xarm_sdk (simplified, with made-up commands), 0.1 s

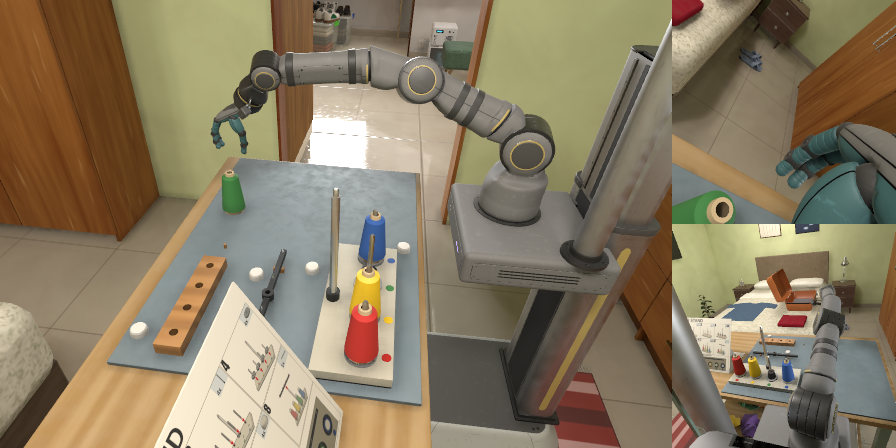R 712 -31 186, -1 0 -100, 95 -33 -1, 55, tips 13 5 104, 18 73 105, 3 73 105. Base. Camera 373 889 662, 7 -80 -59, -99 -11 3
arm.set_servo_cartesian([711.7, -30.7, 185.6, -179.4, 0.0, 71.0])
arm.set_gripper_position(585)
arm.move_thumb(12.6, 5.3, 104.5)
arm.move_index(17.9, 73.4, 105.5)
arm.move_middle(3.2, 73.3, 105.2)
base.move(0.0, 0.0, 0.0)

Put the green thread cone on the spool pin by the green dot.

arm.set_servo_cartesian([716.6, -39.8, 164.5, -179.8, 0.2, 71.3])
arm.set_gripper_position(590)
arm.move_thumb(12.6, 5.0, 104.5)
arm.move_index(17.8, 73.6, 105.5)
arm.move_middle(3.3, 73.5, 105.2)
base.move(0.0, -0.2, 0.0)
